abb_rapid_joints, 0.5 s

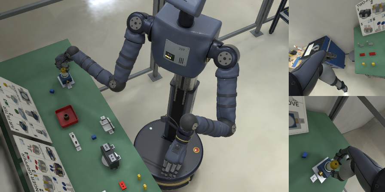R joints 38 0 93 103 -37 -62 -3, 225 -655 111, -1 1 -100, -14 -99 -1, 37, tips 15 21 124, 24 73 125, 7 73 125, -10 41 65, -21 39 59. L joints 34 22 -19 114 20 -102 27, 554 199 304, 0 0 -100, -100 0 0, 96, tips 15 12 123, 21 -106 124, 4 -106 125, -13 -107 122, -28 -104 102. Torso joints 938. Base. Camera 1194 387 1658, -53 -27 -80, -48 88 2
T_ROB_R: MoveAbsJ [37.8,0.1,93.4,103.1,-36.6,-61.7,-3.4], vmax, fine, tool0;
T_ROB_R: g_MoveTo 37.3;
T_ROB_R: Set_thumb [15.0,20.6,124.4];
T_ROB_R: Set_index [24.2,72.9,125.5];
T_ROB_R: Set_middle [6.7,72.7,125.3];
T_ROB_R: Set_ring [-10.0,40.7,65.4];
T_ROB_R: Set_little [-21.4,39.2,59.3];
T_ROB_L: MoveAbsJ [33.9,22.4,-19.4,114.1,20.5,-102.5,26.6], vmax, fine, tool0;
T_ROB_L: g_MoveTo 96.0;
T_ROB_L: Set_thumb [15.0,12.0,123.1];
T_ROB_L: Set_index [21.1,-105.7,124.2];
T_ROB_L: Set_middle [4.0,-106.2,125.3];
T_ROB_L: Set_ring [-12.6,-106.9,121.5];
T_ROB_L: Set_little [-28.2,-104.4,102.2];
Set_torso [938.4];
Set_base [0.0,0.0,0.0];

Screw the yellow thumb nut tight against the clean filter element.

T_ROB_R: MoveAbsJ [13.8,10.9,89.1,97.8,16.5,-87.3,-53.8], vmax, fine, tool0;
T_ROB_R: Set_thumb [14.9,20.1,124.3];
T_ROB_R: Set_index [24.2,73.0,125.5];
T_ROB_R: Set_ring [-10.0,40.8,65.5];
T_ROB_R: Set_little [-21.1,39.3,59.2];
T_ROB_L: MoveAbsJ [33.9,22.4,-19.5,114.1,20.5,-102.4,26.6], vmax, fine, tool0;
